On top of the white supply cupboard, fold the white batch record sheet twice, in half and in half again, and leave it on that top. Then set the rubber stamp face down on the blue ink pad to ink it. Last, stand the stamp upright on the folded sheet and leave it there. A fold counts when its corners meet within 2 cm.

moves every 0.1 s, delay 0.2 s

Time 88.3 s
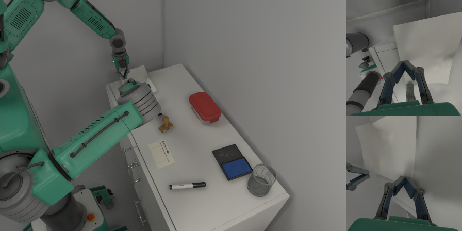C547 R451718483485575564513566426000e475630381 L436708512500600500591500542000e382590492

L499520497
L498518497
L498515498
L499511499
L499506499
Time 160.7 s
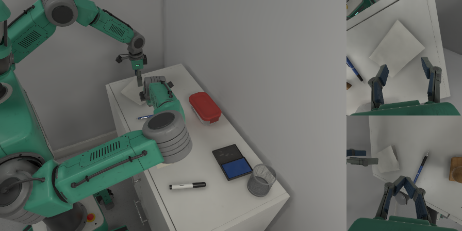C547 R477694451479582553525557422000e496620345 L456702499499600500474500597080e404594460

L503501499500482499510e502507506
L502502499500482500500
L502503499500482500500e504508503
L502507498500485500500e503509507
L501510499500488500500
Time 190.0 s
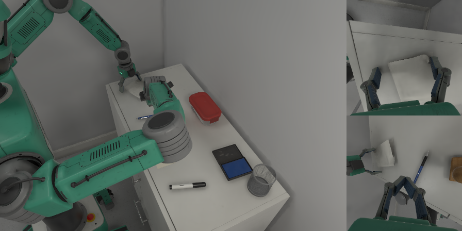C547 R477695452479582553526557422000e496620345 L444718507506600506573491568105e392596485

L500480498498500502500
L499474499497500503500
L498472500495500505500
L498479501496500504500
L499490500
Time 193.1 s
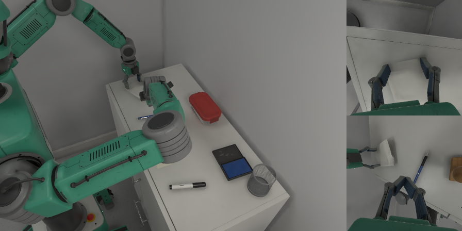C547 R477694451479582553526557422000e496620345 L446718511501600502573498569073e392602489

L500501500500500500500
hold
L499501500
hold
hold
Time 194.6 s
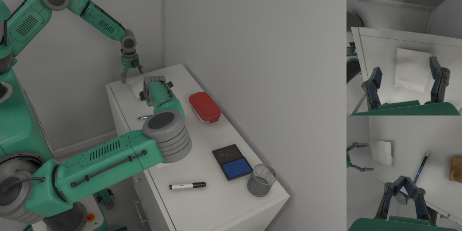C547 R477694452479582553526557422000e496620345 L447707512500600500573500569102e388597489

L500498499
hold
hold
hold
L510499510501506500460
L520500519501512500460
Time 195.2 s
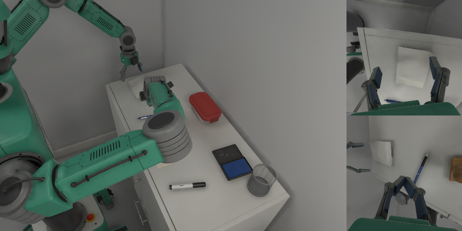C547 R477695452479582553525557422000e496620345 L446705511500600500573501569102e387594488

L522501521500514500460
L520502518500514500460
L514502512500514499462
L507503507500513499500
L503504502500508500500
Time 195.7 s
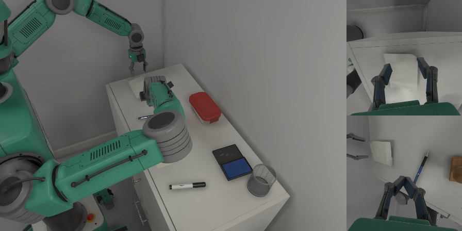C547 R477695452479582553525557422000e496620345 L456706520499600500585501553062e390604492

L500506499
L499509498
L499510498
L500509498
L500508498501500499500
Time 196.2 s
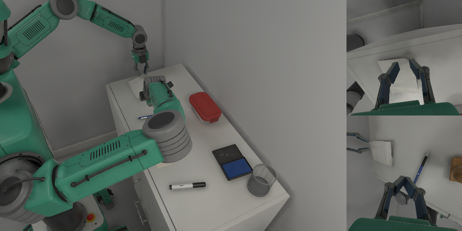C547 R477695452479582553526557422000e496620345 L458710522499600500591501542026e392609494

L501508499
L501508500
L501508500
L500508500
L499505499
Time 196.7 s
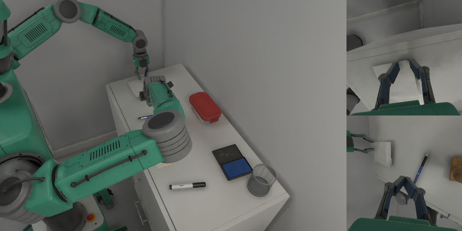C547 R477694452479582553526557422000e496620345 L459715522500600500591500542026e393613495

L499502499
hold
hold
hold
hold
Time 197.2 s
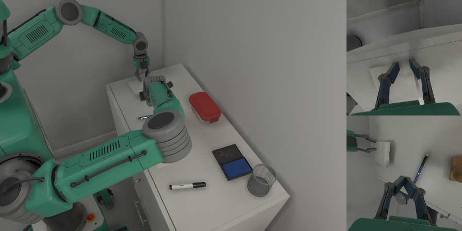C547 R477694452479582553526557422000e496620345 L459718523500600500591500542026e394615495

hold
hold
L499501499500500500490
L499501499500500500490
L499501499500500500490
hold
hold
L499501499
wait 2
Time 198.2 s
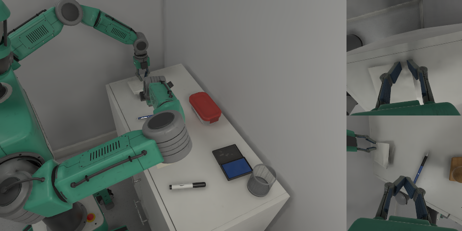C547 R477695452479582553526557422000e496620345 L459718523499600500591500541017e394615495

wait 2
L499498499
L499495499
L499491500
L499487499
L499484498
L500483498
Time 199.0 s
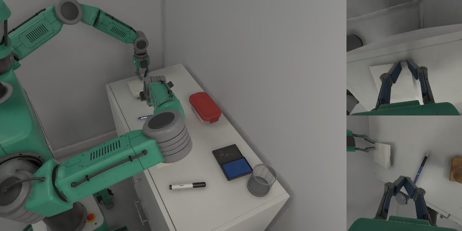C547 R477695452479582553525557422000e496620345 L459716523500600500591500541016e394614495

L500482499500500500505
L499481498
L495478496
L492476495
L493484496500500500497
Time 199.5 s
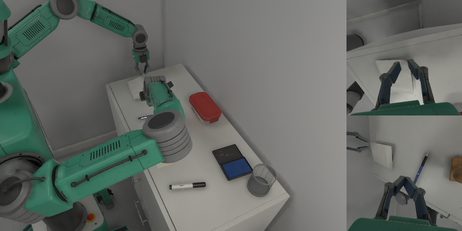C547 R477695452479582553526557422000e496620345 L459707522500600500591500541022e392609494

hold
L499499500
hold
hold
hold
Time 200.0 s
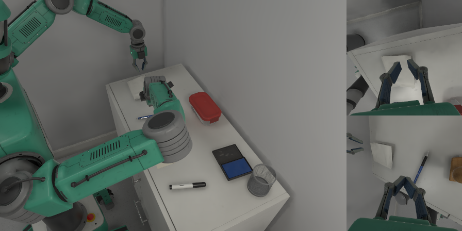C547 R477695452479582553525557422000e496620345 L457702522500600500591500542019e389603493

R502496491499499493514 L496490500500500500516
R505494484498498487523 L493483502500500500532
R505492483497497485500 L490480503
R505495483497497485535 L489482504500500500540
R506497484497498485500 L490484505500500500518
R506497485496498485540 L490484505500500500522
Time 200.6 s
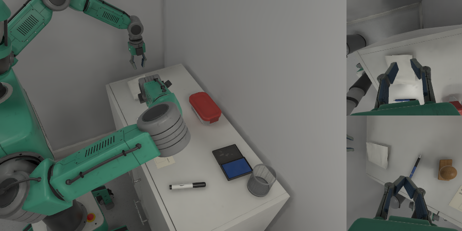C547 R479692447490586550536550421000e493611344 L455697523500600500591500542048e386600494

R506497486496497485540e489483506 L489484506
R506497487497497485523 L488485507500500500507
R506499488497498486500 L488487507
R506500488497498487504 L487488507500500501509
R507502488497498487500 L487489508
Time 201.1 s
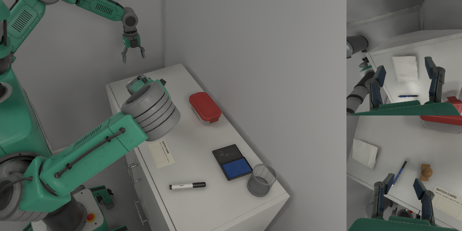C547 R483690439513588546552533421051e486598345 L449689526500600500591500542090e380594495

R508503489497498487505 L487489509501500500508
R508505490498498488500 L486490510
R508506490498498488505 L486490510500500500508
R509507489497498487500 L486491510
R508507491497498488500 L487493510
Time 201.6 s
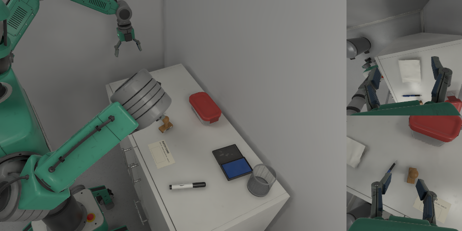C547 R487691434532585542561515423060e482593348 L442684532500600500591500541108e373591497

R505504494499499493500 L491495506
R501500497500500498500
R501499498
hold
hold
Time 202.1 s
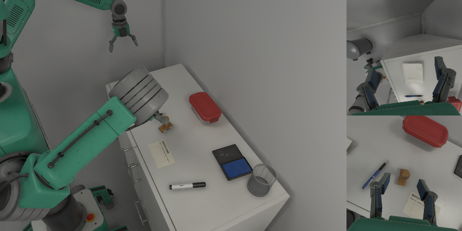C547 R490694431544580541565503424064e481594352 L436681536500600500591500542116e369589499

hold
hold
R500499498
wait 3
R502503500
R505508502500500500496
R507512504
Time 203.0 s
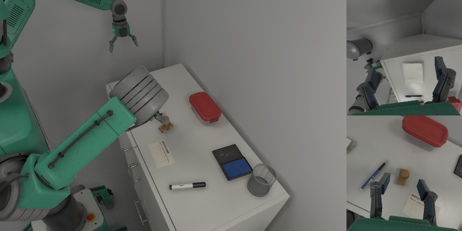C547 R490694431544580541565503424064e481594352 L437681536500600500591500542116e369589499

R507513504500500500492
R506512504
R505510504501500500487
R504507503
R503505501500500500500
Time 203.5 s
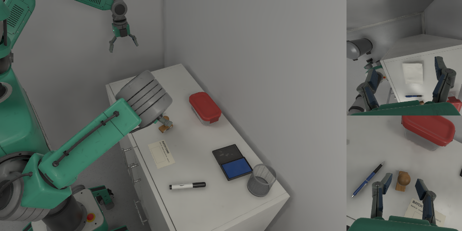C547 R494702434544580540565503424051e483600355 L437681536500600500591500542116e369589499

hold
hold
R499498499500500500486
hold
R500499499
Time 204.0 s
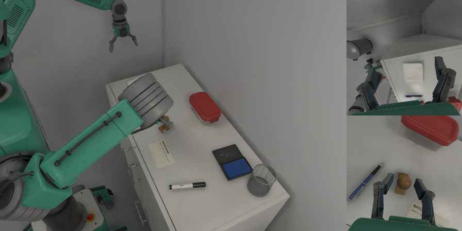C547 R495704435544580540565503424043e483602356 L437681536500600500591500542116e369589499

R500499498500500500487
hold
R500499498500500500492
hold
R500499499501500500490
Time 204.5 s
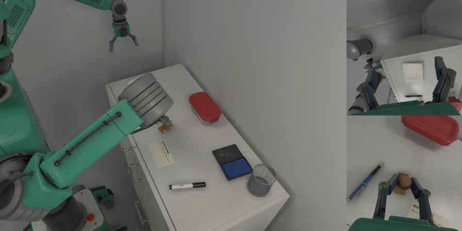C547 R495704435544580540565503424028e483602356 L437681536500600500591500542116e369589499

hold
hold
hold
R499488498
R500478498500501500500
R501476497
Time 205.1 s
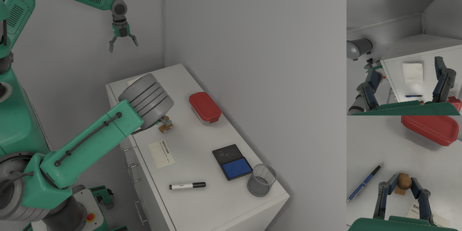C547 R495704435544580541565503424028e484602356 L437681536500600500591500542116e369589499

R502478496
R504482495500501500500
R505485493e501495491
R509487489500503499500
R514489484500504500500
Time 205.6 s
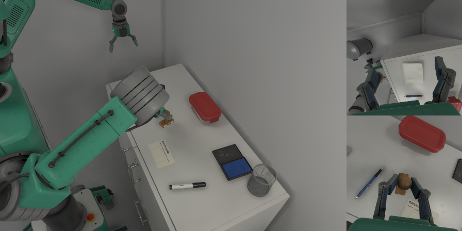C547 R496693434545580540564503423028e481594352 L437681536500600500591500542116e369589499

R523491476500505500500
R531491469500505500500
R537492464500505500500
R539492463500505500500
R538494464500506500500
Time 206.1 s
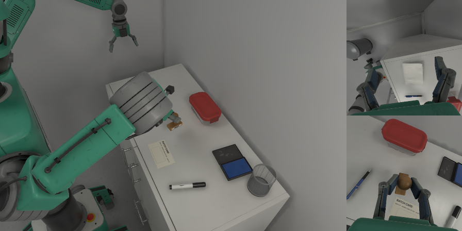C547 R507688424548580536558503418028e483591341 L436681536500600500591500542116e369589499

R537496465500506500500
R537498467500505499500
R538499469500505499500
R540501470500506500500e508510481
R541502471500505500500
